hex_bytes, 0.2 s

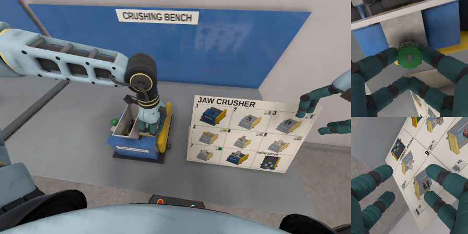R 355 235 173, 1 100 0, -42 0 91, 36, tips 19 -26 131, 19 26 131, -19 26 131, -19 -26 131. L -74 369 233, 0 100 0, 39 0 92, 21, tips 20 18 130, 19 -19 130, -19 -6 125, -19 4 125. Camera 549, 0 80 61, 100 0 0

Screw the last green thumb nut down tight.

800800800800800800AB9800800800800800800800800800800800800800800800800800800EDA80D9678A77F35E69678006A68F380095A8F4
